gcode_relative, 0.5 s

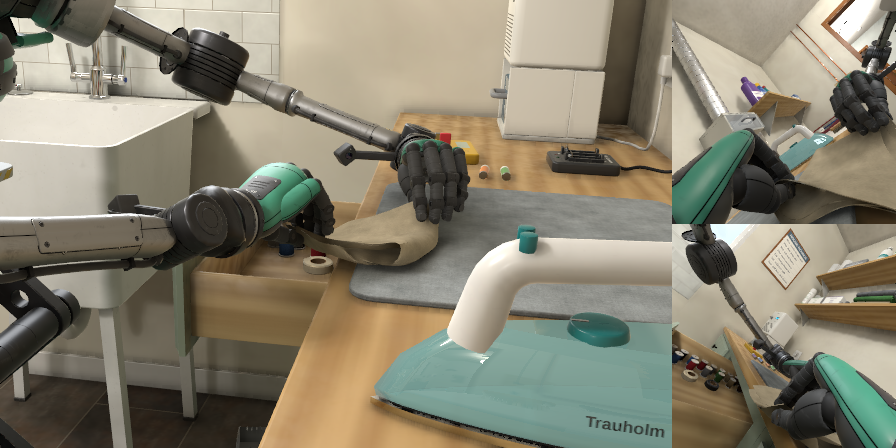R 453 74 205, 27 68 -68, 25 64 73, 0, tips 13 35 125, 17 50 125, 4 50 126, -13 48 122, -27 48 110. L 594 138 214, 15 -80 -59, -10 58 -81, 0, tips 13 -38 125, 18 -51 125, 3 -49 126, -13 -47 121, -28 -49 110. Camera 607 -720 471, -13 94 -31, 99 15 3

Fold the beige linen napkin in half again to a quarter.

T2 G91 G1 X-0.6 Y-1.1 Z2.6 A0.0 B0.0 C0.0 S0.4
T2 M100 (thumb) -2.1 17.7 5.9
T2 M100 (index) 1.8 -15.2 5.6
T2 M100 (middle) -0.7 -14.9 2.9
T2 M100 (ring) -1.0 -11.2 2.1
T2 M100 (little) -2.1 -10.2 1.0
